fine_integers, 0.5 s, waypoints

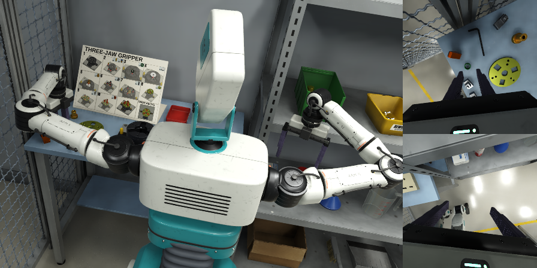R 349 -320 182, 0 0 -100, -34 -94 0, 128. L 411 617 64, 0 -1 -100, 97 -24 0, 40. Base. Camera -704 -26 969, 81 5 -58, 15 -98 12
34879,-32006,18210,30943,-5367,-47,12800,41079,61692,6403,24673,19340,-35,4036,0,0,0

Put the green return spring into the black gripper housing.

34919,-31992,18192,30934,-5365,-57,12800,40665,62760,3529,24723,19387,21,4036,-3,-1,-2
